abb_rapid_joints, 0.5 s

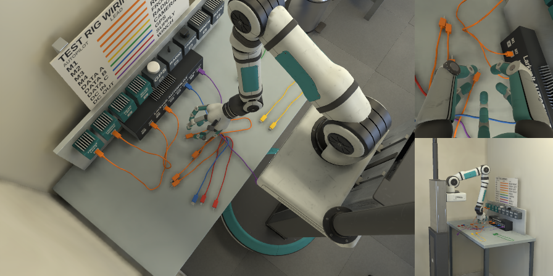R joints 6 64 130 -49 -57 94, 449 121 935, 46 59 -67, 62 -75 -24, 52, tips 0 -34 146, 33 -11 146, 20 28 146, -20 27 146, -32 -11 147. Torso joints 918. Base. Camera 192 420 2126, 16 -24 -96, -79 -61 2
MoveAbsJ [5.8,64.1,130.1,-48.8,-57.0,93.9], vmax, fine, tool0;
g_MoveTo 51.6;
Set_thumb [0.0,-33.7,146.4];
Set_index [32.6,-10.7,146.3];
Set_middle [19.6,27.7,146.3];
Set_ring [-19.7,27.4,146.3];
Set_little [-32.5,-10.6,146.6];
Set_torso [918.1];
Set_base [0.0,0.0,0.0];

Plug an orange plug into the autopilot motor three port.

MoveAbsJ [5.1,66.1,128.0,-50.8,-57.0,93.3], vmax, fine, tool0;
g_MoveTo 51.7;
Set_thumb [0.0,-33.8,146.4];
Set_index [32.3,-10.5,145.9];
Set_middle [19.6,27.8,146.3];
Set_ring [-20.2,27.6,146.0];
Set_little [-32.5,-10.1,146.3];
Set_base [0.1,0.0,0.0];
